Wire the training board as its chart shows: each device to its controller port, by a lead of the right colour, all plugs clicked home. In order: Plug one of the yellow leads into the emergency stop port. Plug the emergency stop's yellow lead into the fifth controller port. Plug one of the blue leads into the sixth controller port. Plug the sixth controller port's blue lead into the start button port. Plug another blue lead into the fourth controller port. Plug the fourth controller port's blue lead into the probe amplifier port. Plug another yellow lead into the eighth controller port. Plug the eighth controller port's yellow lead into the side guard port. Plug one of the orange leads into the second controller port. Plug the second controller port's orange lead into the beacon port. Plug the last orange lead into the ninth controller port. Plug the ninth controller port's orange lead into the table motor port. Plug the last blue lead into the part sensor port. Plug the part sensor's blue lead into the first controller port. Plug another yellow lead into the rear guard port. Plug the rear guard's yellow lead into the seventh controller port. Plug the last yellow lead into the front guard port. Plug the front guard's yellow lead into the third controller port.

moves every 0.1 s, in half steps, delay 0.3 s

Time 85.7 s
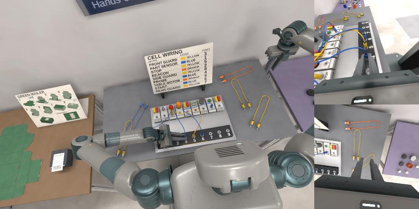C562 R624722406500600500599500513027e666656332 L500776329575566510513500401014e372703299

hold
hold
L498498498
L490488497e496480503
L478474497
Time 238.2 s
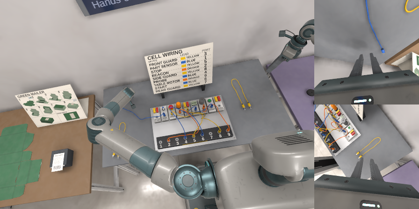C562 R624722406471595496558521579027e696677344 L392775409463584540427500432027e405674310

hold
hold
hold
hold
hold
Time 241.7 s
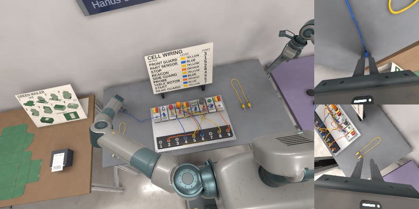C562 R624722406471595496558521579027e695677344 L367787397453584528449500414014e405682308

hold
L500500498500500500510
L500498498500500500506
Le505496511
L500496498
L507496495
L515496490
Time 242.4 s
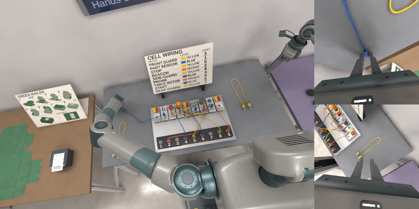C562 R624722406471595496558521579027e695677344 L367787397453584527449500414021e405682308

L515500490
L509502491
hold
hold
hold
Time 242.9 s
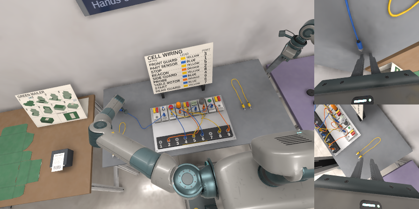C562 R624722406471596496558521579027e695677344 L368787396453584528449500414020e404680307

L502502496500500500480
hold
hold
L502502500
hold
hold
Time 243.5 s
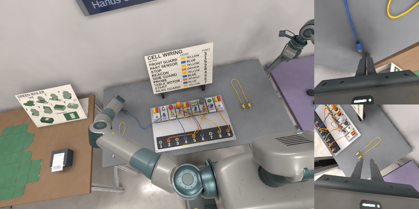C562 R624721406471595496558521579027e695677344 L368787395453584528449500414000e404680307

L506488499500500498526
L512470498
L528450489
L547438482500498500500
L568444472
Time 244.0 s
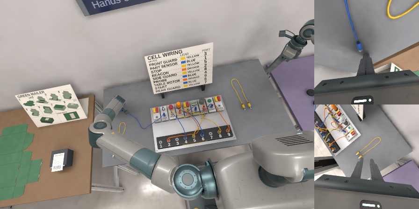C562 R624722406471595496558521579027e695677344 L369786395453584528449500414015e404680307

L580458470500496500500
L580478470500496500500
L572492475500494500500
L551500482
L530502490
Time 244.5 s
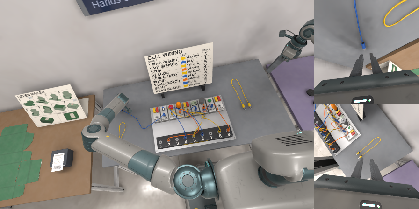C562 R624721406471595496558521579027e696677344 L379776392453584527450500413026e401674301

L513500494
hold
L502498496
hold
hold
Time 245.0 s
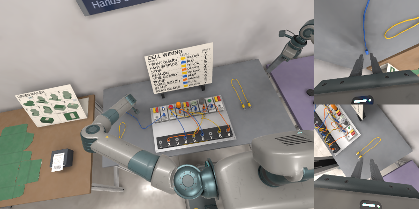C562 R624722406471595496558521579027e695677344 L389776388452584526453500412026e401674301

L492514503
L483528506
L472544511e515516528
L470548512e516520530
L472542513
L481532510
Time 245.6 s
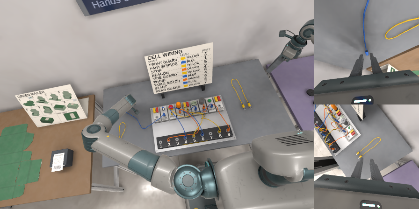C562 R624721406471595496558521579027e695677344 L388779389452584526453500412026e401675302

L489520505
L494510499
L500504498
L500504498500500500474
hold
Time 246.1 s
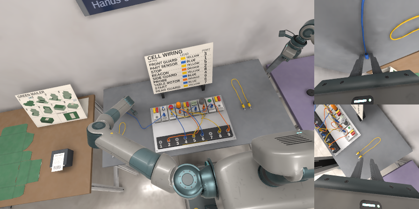C562 R624721406471595496558521579027e695677344 L383787391452584526453500412026e404679306

hold
hold
hold
hold
L500488500
L502470500
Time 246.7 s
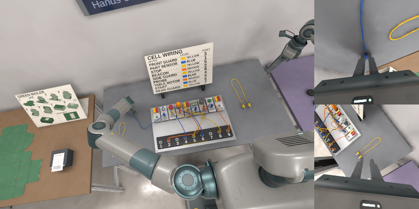C562 R624722406471595496558521579027e695677344 L383787391452584525453500412014e404679306

L504432497498500498500
L512402487495500495500
L523382475488500484500
L539380463477502473500
L557394449470502462500
L572414436465504455500
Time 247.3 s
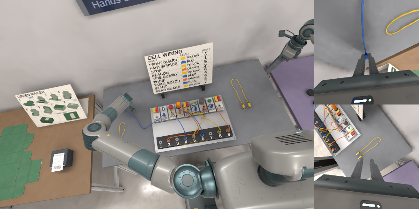C562 R624722406471595496558521579027e695677344 L384776391453585525452500412014e402674303

L586434426464504451500e496466485
L591448419464504451500
L597458417464504451500
L598466413464504451500
L599470414466504449500
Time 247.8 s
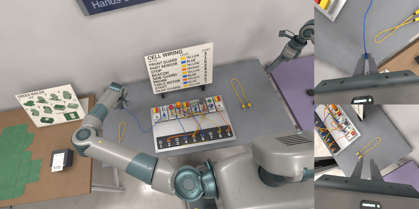C562 R624722406471595496558521579027e695677344 L397756379480598506450495414014e398664295

L598472411466504449500
L600476412468504450500
L600478410466504449500e499510496
L600480410468502448500e498516500
L600478410468502448500e498514498
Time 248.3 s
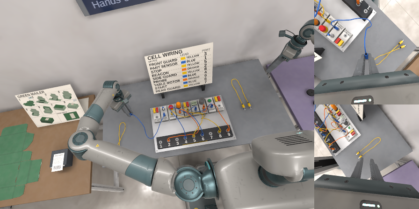C562 R624721406471595496558521579027e695677344 L417750361514597482445493417014e397663291

L600478412468502448500e497524494
L600480412470502448500e497530494
L600488410470502448500e499532496
L598504411472502450500
L589546420479500461500
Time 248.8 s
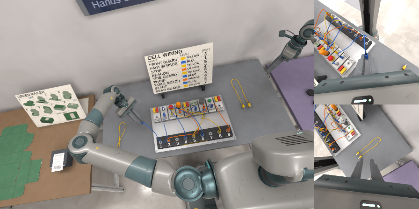C562 R624721406471595496558521579027e695677344 L438746343546580461441495420014e396666288

L575586435485500474500
L554610454
L534606470
L518582484e511532526
L509556489e509516523
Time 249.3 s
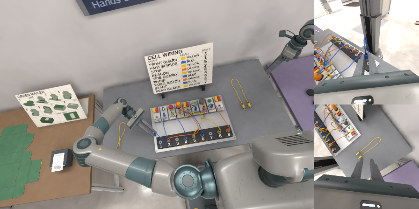C562 R624721406471595496558521579027e695677344 L456754327566556449439500421014e395674287

L505530495e506512515
L502516496e505508511
L502506498500500500500e503508506
Le503500508
hold
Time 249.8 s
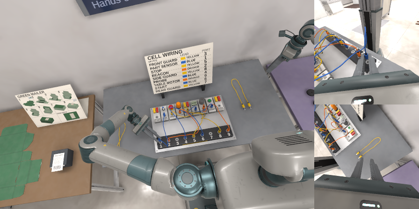C562 R624722406471595496558521579027e695677344 L460768324566555449439500421014e397681291

hold
hold
L500504498
L500510498
L500514498
L502516498
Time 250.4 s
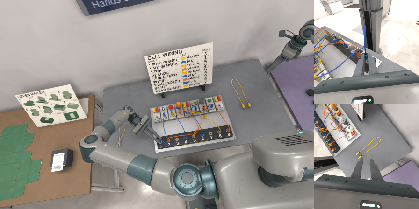C562 R624722406471595496558521579027e695677344 L460769324566555449439500421014e397681292

L502518498
L500522498
L500526498
L500530500
L500526500
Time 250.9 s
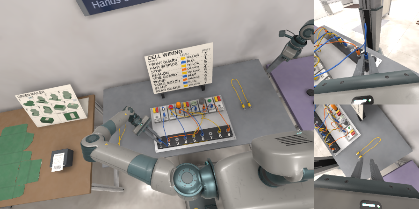C562 R624722406471595496558521579027e695677344 L460772324566554449439500421014e398683293

L500522498
hold
hold
R492512497 L500508498
R485526494496502498500 L500502500503498504510
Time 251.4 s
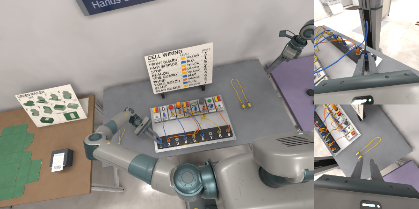C562 R624722406471595496558521579027e695677344 L460775324567553448439500421014e399685295

R473548489485510492500 L500500500
R464564483471518486500
R458580481460526479500 L500494498
R454590478453530474500 L500494498
R450596478450534467500e400530574 L494488503
R448596477448534463500 L482478512
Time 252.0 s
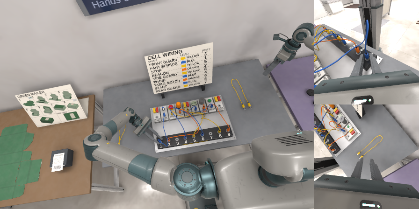C562 R620729405474596490562525574027e692680348 L460775324567554449439500421024e399685294

R448596477451534460500e380528570 L467452524
R451596476453532458500e373524567 L456422531
R453596474457530454500e363518563 L451386536500498502500
R457594472459528455500e358522555 L456366533497496508503
R468586466467522458500e379534535 L460368529489486521500
